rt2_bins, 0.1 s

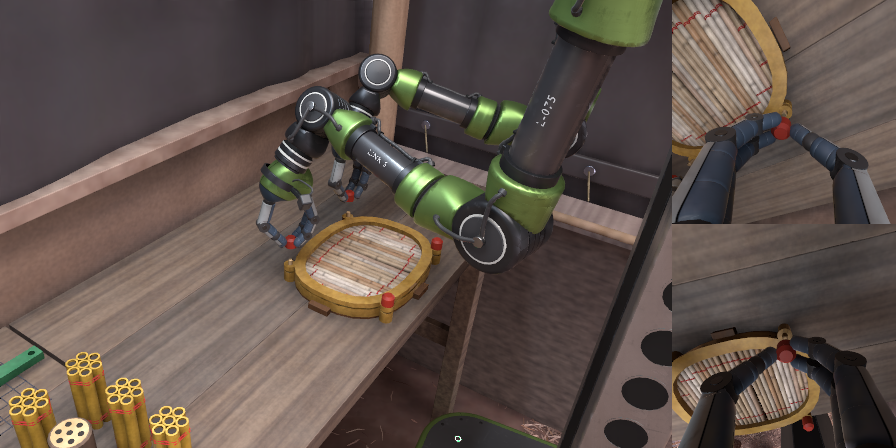R 470 -78 92, -1 -4 -100, -25 -97 4, 12, tips 0 -15 145, 12 15 146, -12 14 146. L 492 129 91, -4 -5 -100, 67 74 -7, 10, tips 0 14 144, 12 -11 145, -12 -15 146. Base. Camera 63 909 675, 34 -78 -53, -90 -43 5

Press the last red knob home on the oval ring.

0 128 128 128 128 128 128 255 128 128 128 128 128 128 128 128 128 128 128 128 128 128 128 255 128 128 128 128 128 128 128 128 128 128 128 128
